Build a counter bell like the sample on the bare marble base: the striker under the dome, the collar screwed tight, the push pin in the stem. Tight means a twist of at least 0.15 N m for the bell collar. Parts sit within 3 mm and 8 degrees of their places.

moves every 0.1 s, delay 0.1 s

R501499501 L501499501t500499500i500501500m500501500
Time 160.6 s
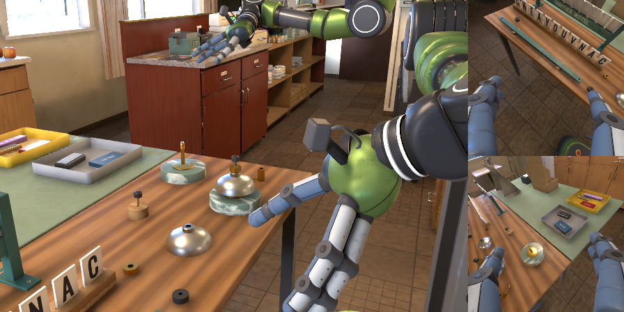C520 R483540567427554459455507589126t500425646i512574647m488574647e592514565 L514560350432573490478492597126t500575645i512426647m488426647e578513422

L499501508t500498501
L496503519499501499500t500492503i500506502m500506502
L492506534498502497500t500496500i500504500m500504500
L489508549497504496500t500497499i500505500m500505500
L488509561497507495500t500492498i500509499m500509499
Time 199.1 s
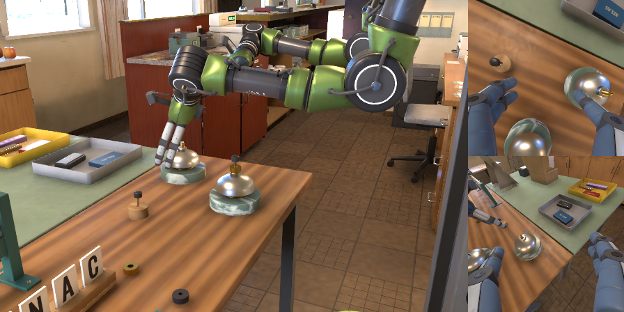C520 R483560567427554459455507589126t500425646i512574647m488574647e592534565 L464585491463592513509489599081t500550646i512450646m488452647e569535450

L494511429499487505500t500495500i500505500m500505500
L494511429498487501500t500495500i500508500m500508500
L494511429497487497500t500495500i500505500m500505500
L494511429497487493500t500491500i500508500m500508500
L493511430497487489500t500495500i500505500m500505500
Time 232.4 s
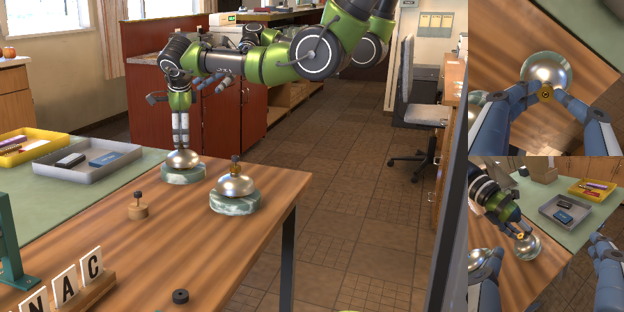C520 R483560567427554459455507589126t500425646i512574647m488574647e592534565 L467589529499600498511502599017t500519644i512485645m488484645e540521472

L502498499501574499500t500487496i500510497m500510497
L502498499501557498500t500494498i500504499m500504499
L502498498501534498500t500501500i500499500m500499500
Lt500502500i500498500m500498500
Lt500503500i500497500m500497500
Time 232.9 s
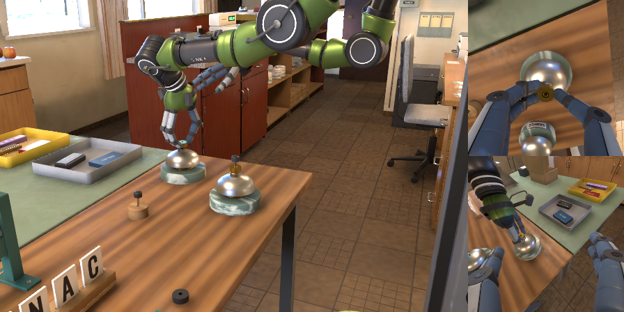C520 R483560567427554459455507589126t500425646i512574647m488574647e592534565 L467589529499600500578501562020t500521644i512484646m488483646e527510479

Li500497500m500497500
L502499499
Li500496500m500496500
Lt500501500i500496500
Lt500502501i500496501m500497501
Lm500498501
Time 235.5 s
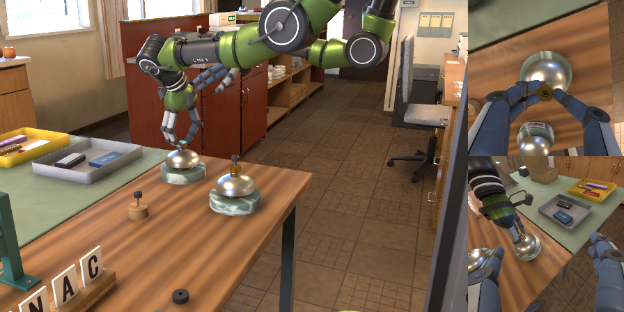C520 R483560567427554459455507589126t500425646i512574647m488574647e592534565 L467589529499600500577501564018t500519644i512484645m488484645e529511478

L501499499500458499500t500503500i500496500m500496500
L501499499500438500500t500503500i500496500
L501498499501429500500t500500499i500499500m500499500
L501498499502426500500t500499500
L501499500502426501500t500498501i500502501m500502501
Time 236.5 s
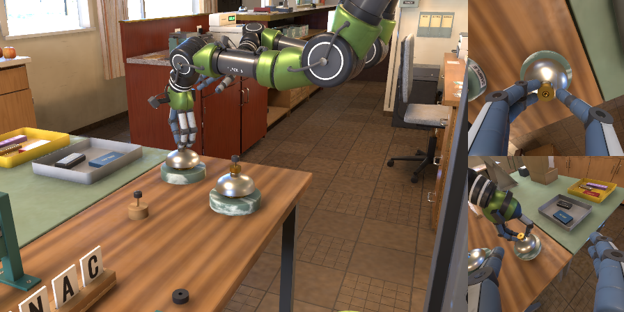C520 R483560567427554459455507589126t500425646i512574647m488574647e592534565 L467589529500600500452500588019t500519644i512484646m488483646e550527469

L501499500500566501500t500483493m500513495
L501499499501573500500t500488495i500508497m500508497
L502498499501575500500t500487495i500509497m500509497
L502498499501576499500
L502498499501573499500t500489496i500508497m500508497
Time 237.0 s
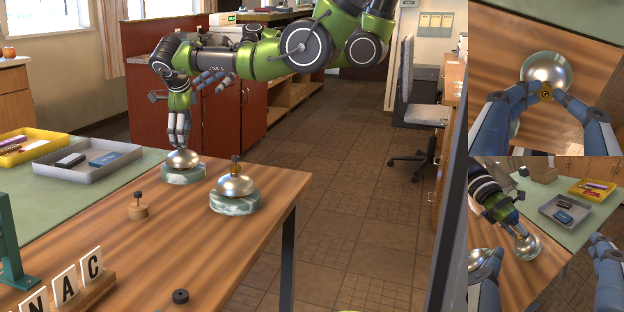C520 R483560567427554459455507589126t500425646i512574647m488574647e592534565 L467589529498600499542502591016t500518644i512486645m488484645e536519474

L502498499501555498500t500496499i500503499m500503499
L502498499501530498500t500501500i500499500m500499500
L501498499501494499500t500502500i500498500m500498500
L501499499500462499500t500503500i500497500m500497500
L501499499500441500500i500497500m500497500
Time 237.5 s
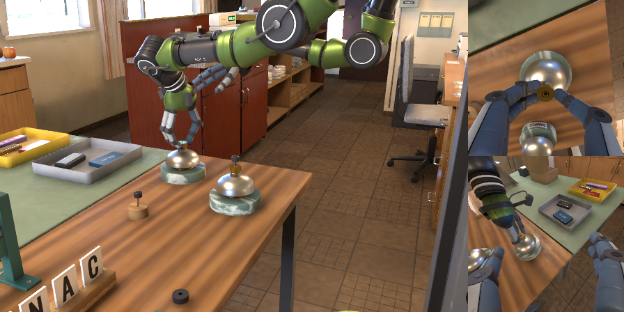C520 R483560567427554459455507589126t500425646i512574647m488574647e592534565 L467589529499600500568501574021t500521644i512483645m488482645e531513477

L501499499501431500500t500500499i500499500m500499500
L501498499501427500500t500499500
L501498499501426500500t500503501i500501501m500501501
L501499500502426501500t500504502i500502501m500502501
L500499500502430501500t500503501i500498501m500500501
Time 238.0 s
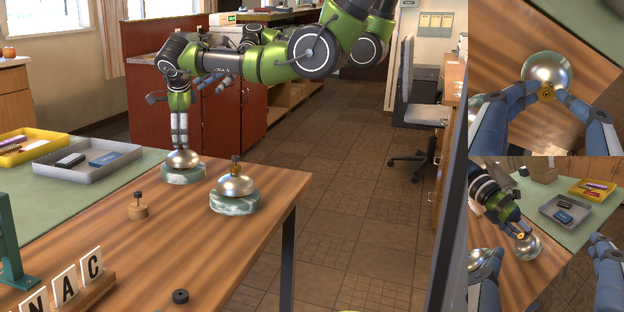C520 R483560567427554459455507589126t500425646i512574647m488574647e592534565 L467589529501600498477502597025t500524645i512483646m488481646e546525470

L501499501502463502500t500495499i500502499m500502499
L501498501501506501500t500499500i500501500m500501500
L502499501500543501500t500496500m500502500
L501499500500564500500t500497501m500499501
L501499500501572500500
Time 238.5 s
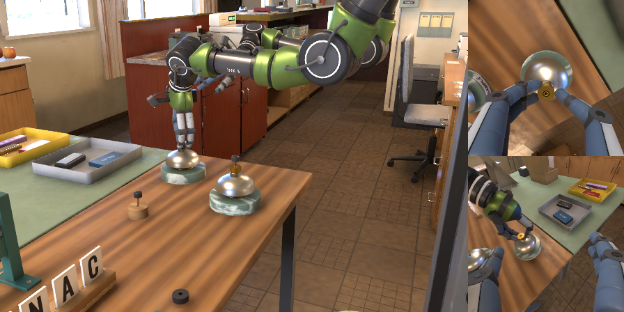C520 R483560567427554459455507589126t500425646i512574647m488574647e592534565 L467589529500600498479502598021t500522645i512483646m488483646e546525470

L501499500501575500500t500494498i500505498m500505498
L502499500501575499500t500488494i500511496m500511496
L502498499501575499500t500485493i500512495m500513495
L503497499501559498500t500489495i500507497m500509496
Lt500497499i500499500m500501499
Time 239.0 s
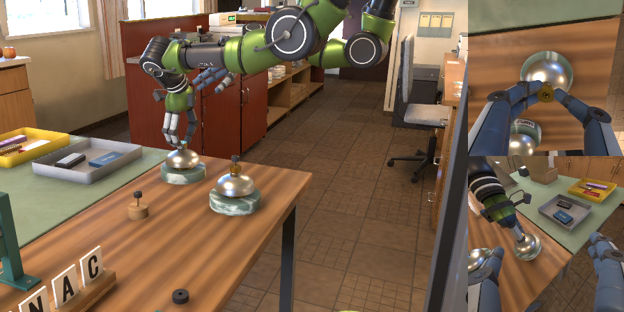C520 R483560567427554459455507589126t500425646i512574647m488574647e592534565 L467590529499600499571502571016t500519644i512487645m488484646e530513477

Lt500504501i500491501m500493501
Lt500506502i500490502m500492501
Lt500507502i500490502m500492501
Lt500504501i500495501m500496501
Lt500501500i500499500m500499500
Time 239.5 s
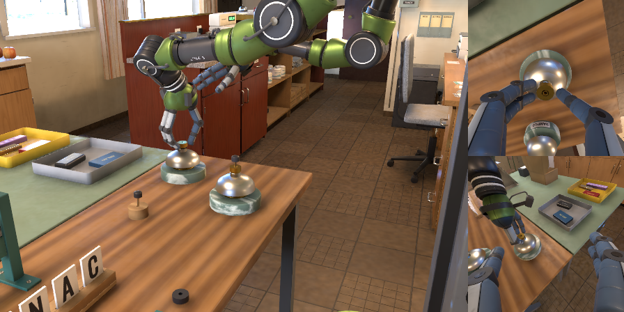C520 R483560567427554459455507589126t500425646i512574647m488574647e593534565 L468589529500600500580500561033t500526646i512475647m488475647e527510479

hold
hold
L500499499500484501500
L500499499500462501500
L501499499500442500500
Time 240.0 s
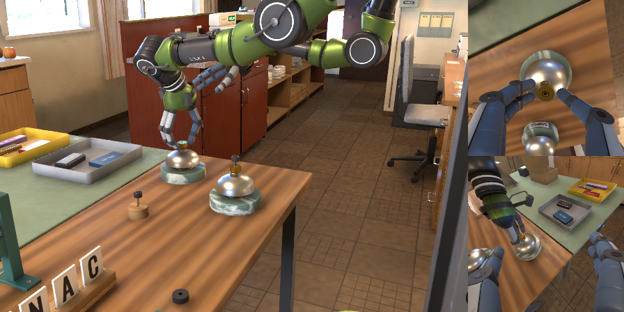C520 R483560567427554459455507589126t500425646i512574647m488574647e592534565 L467589529499600499570501571032t500525646i512476647m488476647e530513477

L501499500501431500500t500498500i500502500m500502500
L501498500502427500500t500496499i500503499
L501499500502426501500t500499500i500502500m500501500
L500499500502426501500t500495500i500505500m500505500
L500499501501428501500
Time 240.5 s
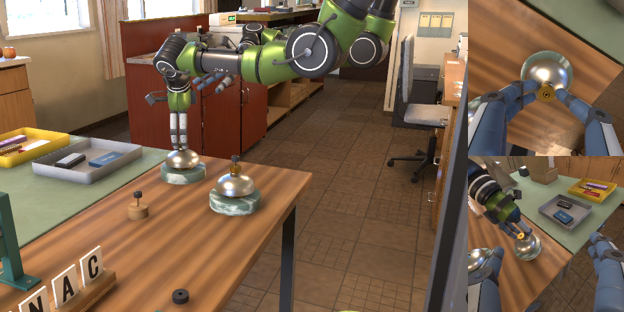C520 R483560567427554459455507589126t500425646i512574647m488574647e592534565 L467589529501600499481501598027t500523645i512479647m488478647e545525470

L500498501502456502500t500495500i500505500m500505500
L500498501501498502500t500496498i500503499m500502499
L501499500501537501500t500491496i500506498m500506498
L501499500500560500500t500495498i500503499m500503499
L501499500501570500500t500493498i500503499m500503499
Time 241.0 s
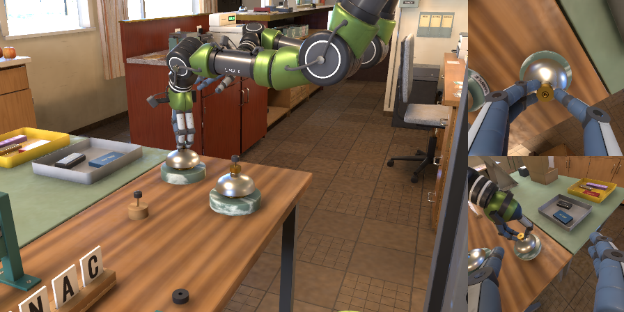C520 R483560567427554459455507589126t500425646i512574647m488574647e592534565 L467589529500600499476501597019t500519645i512484646m488483646e546525470

L502498499501575500500t500490497i500506498m500506498
L502498499501576500500t500488495i500507497m500507497
L502498499501576499500t500488495i500507497m500508497
L502498498501564499500t500494498i500503499m500504499
L502497498501541498500t500500501i500499500m500500501
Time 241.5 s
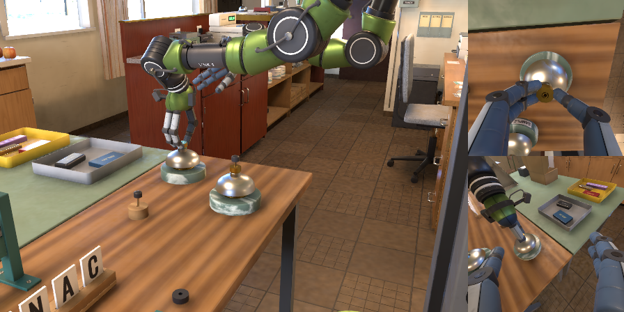C520 R483560567427554459455507589126t500425646i512574647m488574647e592534565 L467589529498600499568502573017t500519644i512485645m488483645e531513477

L502498498501508499500t500502500i500497500m500498500
L501498498500474499500t500503500i500497500m500497500
L501499498500448500500t500503500i500496501m500496500
L501498499501434500500t500503500i500496501m500496500
L501499500501428500500t500500499i500499500m500499500
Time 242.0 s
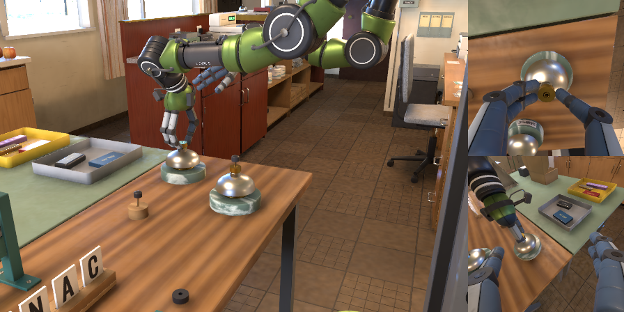C520 R483560567427554459455507589126t500425646i512574647m488574647e592534565 L467589529499600499544501590026t500523645i512480646m488479646e535518474

L501498500502426500500t500499500i500498500m500499500
L501499501502426500500t500497501i500504501m500503501
L501499500502427501500t500497501
L500498501502448501500t500496500i500504500m500504500
L500498501501489502500t500498499i500501499m500501499
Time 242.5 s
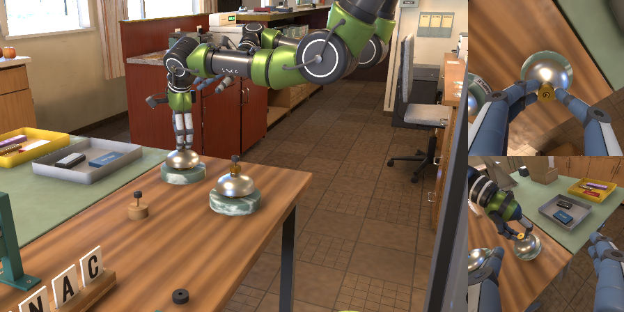C520 R483560567427554459455507589126t500425646i512574647m488574647e592534565 L467589529501600500451501587022t500521646i512483647m488481647e549527469

L501499500500529501500t500494498i500504498m500504498
L501499500500557501500t500493497i500505497m500504498
L501499500500569500500t500492497i500506498m500505498
L501499500501574500500t500490496i500506498m500506498
L502499499501575500500t500488496i500508498m500508498
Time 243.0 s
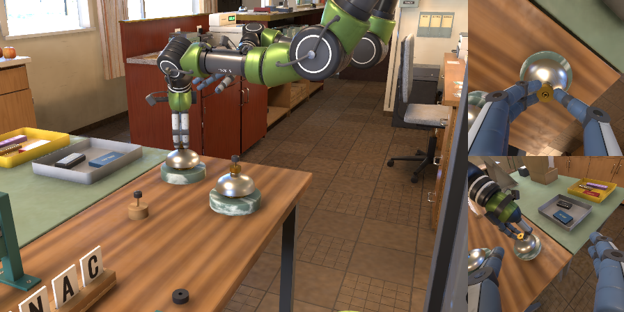C520 R483560567427554459455507589126t500425646i512574647m488574647e592534565 L467589529499600498511502599017t500518644i512485645m488483645e541522472

L502498499501576499500t500486495i500509497m500510497
L502498498501567499500t500491497i500505498m500506498
L502498498501546498500t500499500i500500499m500501500
L501498498501516498500t500501500i500498500m500498500
L501498499500480499500t500502500i500497500m500497500
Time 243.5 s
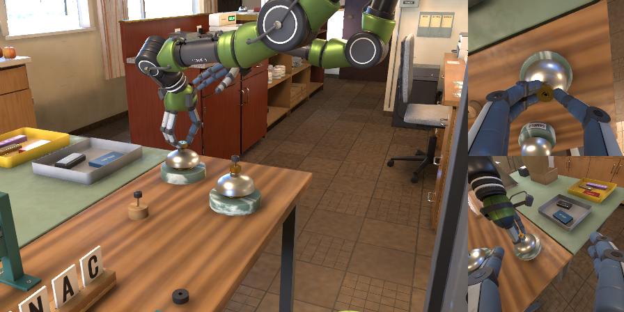C520 R483560567427554459455507589126t500425646i512574647m488574647e592534565 L467589529499600500577501564018t500520645i512485645m488483645e528511478

L501499499500452500500t500503500i500496501m500496500
L501499499500435500500i500497500
L501498499501429500500t500499499i500499500m500499500
L501498499502426500500
L501499500502426500500t500497501i500502501m500502501
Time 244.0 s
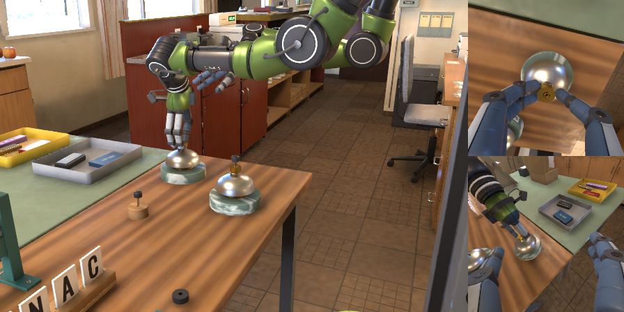C520 R483560567427554459455507589126t500425646i512574647m488574647e592534565 L467589529500600498509502600024t500522644i512482645m488480645e541522471

L501499500502427501500t500503501
L500498501502441501500m500503501
L501498501502481501500t500497499m500501500
L501499501501522501500t500488497i500506498m500506498
L501500500500553501500t500480493i500512495m500513495
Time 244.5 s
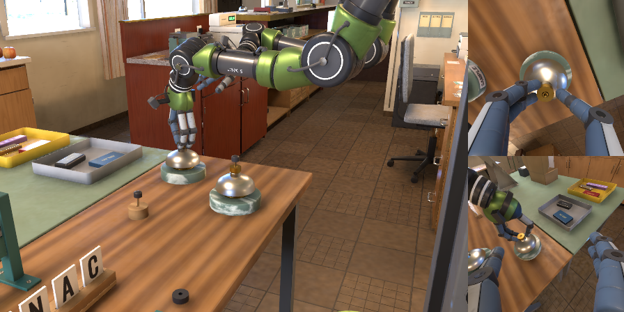C520 R483560567427554459455507589126t500425646i512574647m488574647e592534565 L467589529500600500455500589019t500520644i512484646m488482646e549527469

L501500500500567501500t500480492i500514494m500515494
L502499499501573500500t500487495i500509497m500510496
L502499499501575500500t500487495i500509497m500511496
L502499499501576499500
L502498498501571499500t500491497i500506498m500508498
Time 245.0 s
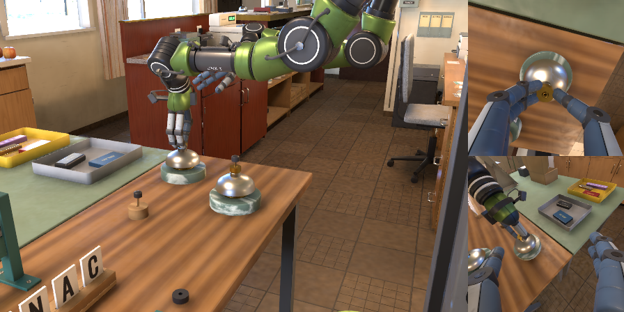C520 R483560567427554459455507589126t500425646i512574647m488574647e592534565 L467590529498600499546502589016t500518644i512486645m488483646e535518474

L502498498501551498500t500497499i500502499m500502499
Lt500501500i500499500m500499500
Lt500502500i500497500m500497500
Lt500503500i500496500m500496500
hold
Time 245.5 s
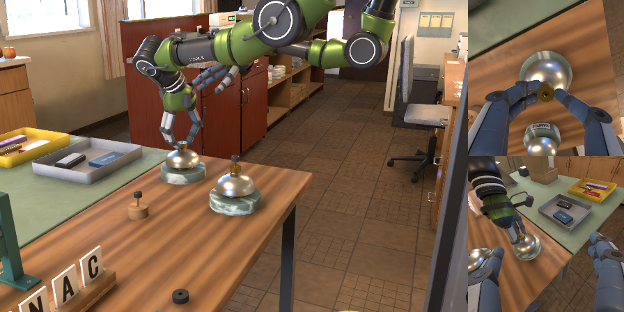C520 R483560567427554459455507589126t500425646i512574647m488574647e592534565 L467589529500600500580500560022t500521644i512483645m488481646e527510479

hold
Li500498500m500498500
Lt500501501i500496501
L501499500500495501500t500502501i500495501m500498501
L501499500500475501500m500498501
L501499500500453500500
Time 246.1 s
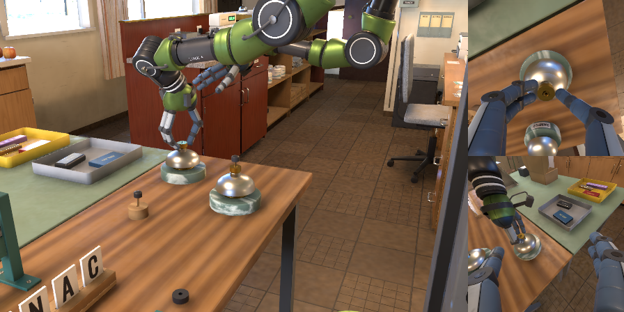C520 R483560567427554459455507589126t500425646i512574647m488574647e592534565 L467589529500600500578500562029t500524645i512478646m488477646e528511478

L501499499500436500500t500501500
L502499499501429500500t500499500m500501500
L502499500501426500500t500496499i500503499m500504499
L502499500502426501500t500497500i500504500m500504500
L501498501502427501500t500496500m500505500
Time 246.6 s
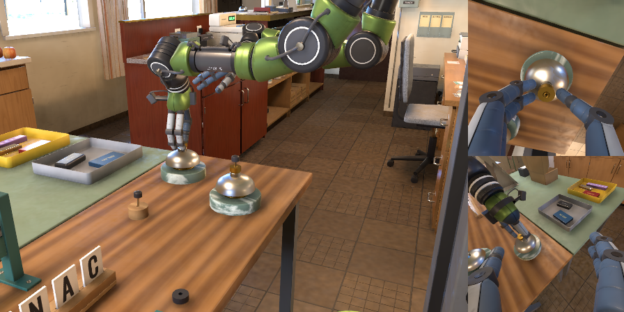C520 R483560567427554459455507589126t500425646i512574647m488574647e592534565 L467589529500600498503502600027t500522645i512478646m488478646e544524471

L500498501502435502500t500497501i500503501m500504501
L500498501502472501500t500501500i500501500m500501500
L501499500501514501500t500494498i500504499m500504498
L501499500500548501500t500488495i500508497m500509496
L501500500500565501500t500484494i500512496m500512496
